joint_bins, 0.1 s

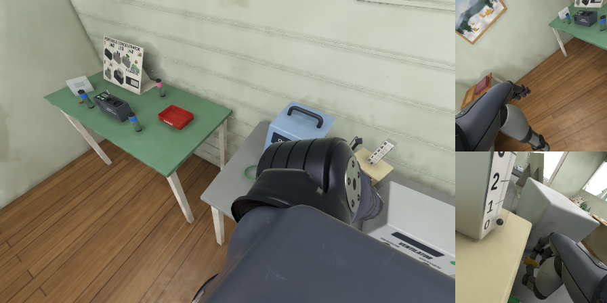R joints -36 31 63 55 7 -99 139, -171 -682 34, -26 -9 -96, -87 46 19, 2, tips 19 34 106, 19 58 108, 6 45 63, -10 43 56, -22 41 51. L joints 71 52 -36 134 70 -114 62, 430 218 468, 0 0 -100, -100 0 0, 96, tips 15 12 123, 21 -106 124, 4 -106 125, -13 -107 122, -28 -104 102. Torso joints 831. Base. Head -58 50. Camera 91 -65 738, 34 -55 -77, -85 -53 0

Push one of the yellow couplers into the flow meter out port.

128 129 128 127 128 129 128 0 128 128 128 128 128 128 128 128 128 128 128 128 128 128 128 128 128 128 128 128 128 128 255 128 128 128 128 128 128 128 128 128 128 128 128 128 128 128 128 128 128 128 128 128
